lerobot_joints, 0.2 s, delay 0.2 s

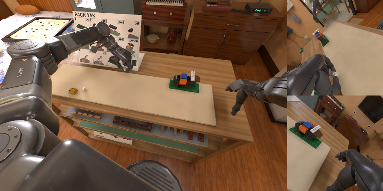R joints 99 47 -100 115 -123 63 -116, 501 -137 111, 0 0 -100, 97 24 0, 96, tips 15 -12 123, 21 106 124, 4 106 125, -13 107 122, -28 104 102. L joints 87 59 -92 63 128 -76 -88, 511 394 57, 0 0 -100, -12 99 0, 4, tips 17 -33 106, 18 -59 108, 7 -45 63, -10 -43 56, -22 -42 51. Torso joints 252. Base. Head 28 50. Camera 97 38 532, 51 30 -81, 47 -88 -3
{"right_j1.pos": 99.2, "right_j2.pos": 46.8, "right_j3.pos": -100.3, "right_j4.pos": 115.0, "right_j5.pos": -123.2, "right_j6.pos": 62.8, "right_j7.pos": -115.7, "right_grip.pos": 100, "right_thumb_x.pos": 15.0, "right_thumb_y.pos": -12.0, "right_thumb_z.pos": 123.1, "right_index_x.pos": 21.1, "right_index_y.pos": 105.7, "right_index_z.pos": 124.2, "right_middle_x.pos": 4.0, "right_middle_y.pos": 106.2, "right_middle_z.pos": 125.3, "right_ring_x.pos": -12.5, "right_ring_y.pos": 106.7, "right_ring_z.pos": 121.6, "right_little_x.pos": -28.1, "right_little_y.pos": 104.4, "right_little_z.pos": 102.2, "left_j1.pos": 86.6, "left_j2.pos": 59.5, "left_j3.pos": -92.3, "left_j4.pos": 62.7, "left_j5.pos": 128.1, "left_j6.pos": -76.2, "left_j7.pos": -87.8, "left_grip.pos": 4, "left_thumb_x.pos": 17.5, "left_thumb_y.pos": -32.9, "left_thumb_z.pos": 106.2, "left_index_x.pos": 18.2, "left_index_y.pos": -59.0, "left_index_z.pos": 107.8, "left_middle_x.pos": 6.7, "left_middle_y.pos": -44.6, "left_middle_z.pos": 63.1, "left_ring_x.pos": -9.7, "left_ring_y.pos": -43.3, "left_ring_z.pos": 55.7, "left_little_x.pos": -22.0, "left_little_y.pos": -41.8, "left_little_z.pos": 51.0, "t1.pos": 252.4, "forward.pos": 0.0, "left.pos": 0.0, "turn_left.pos": 0.0, "pan.pos": 27.9, "tilt.pos": 49.9}

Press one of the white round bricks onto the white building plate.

{"right_j1.pos": 99.0, "right_j2.pos": 46.7, "right_j3.pos": -100.4, "right_j4.pos": 114.9, "right_j5.pos": -123.4, "right_j6.pos": 62.7, "right_j7.pos": -115.7, "right_grip.pos": 100, "right_thumb_x.pos": 14.9, "right_thumb_y.pos": -11.9, "right_thumb_z.pos": 123.1, "right_index_x.pos": 21.1, "right_index_y.pos": 105.6, "right_index_z.pos": 124.3, "right_middle_x.pos": 3.9, "right_middle_y.pos": 106.2, "right_middle_z.pos": 125.3, "right_ring_x.pos": -12.6, "right_ring_y.pos": 106.7, "right_ring_z.pos": 121.6, "right_little_x.pos": -28.2, "right_little_y.pos": 104.3, "right_little_z.pos": 102.2, "left_j1.pos": 89.7, "left_j2.pos": 54.7, "left_j3.pos": -93.7, "left_j4.pos": 76.0, "left_j5.pos": 124.3, "left_j6.pos": -65.0, "left_j7.pos": -69.9, "left_grip.pos": 0, "left_thumb_x.pos": 17.5, "left_thumb_y.pos": -37.4, "left_thumb_z.pos": 104.0, "left_index_x.pos": 19.4, "left_index_y.pos": -52.1, "left_index_z.pos": 104.3, "left_middle_x.pos": 6.7, "left_middle_y.pos": -44.1, "left_middle_z.pos": 63.5, "left_ring_x.pos": -9.8, "left_ring_y.pos": -43.5, "left_ring_z.pos": 55.5, "left_little_x.pos": -21.5, "left_little_y.pos": -41.5, "left_little_z.pos": 51.3, "t1.pos": 253.6, "forward.pos": 0.1, "left.pos": 0.0, "turn_left.pos": 0.0, "pan.pos": 27.9, "tilt.pos": 49.9}
